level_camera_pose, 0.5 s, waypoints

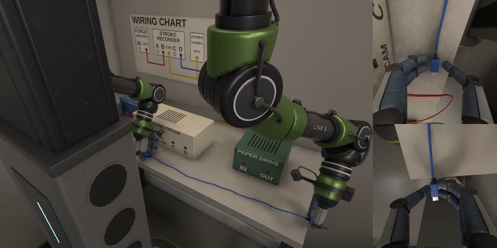R 323 523 372, 0 100 -1, 56 1 83, 10, tips 0 -15 144, 12 12 146, -12 12 146. L -165 545 685, 0 100 0, -50 0 -87, 28, tips 0 23 145, 12 -22 146, -12 -22 146. Base. Camera 561, -1 52 86, 100 2 0
R581631343500600499556501583010t500500500i500500500m500500500 L459636421500600500450500413028t500500500i500500500m500500500 B500500500

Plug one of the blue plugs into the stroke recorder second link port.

R581631343500600499556501583000t500521490i500481491m500482492 L459637421500600500450500413014t500493500i500508500m500507500
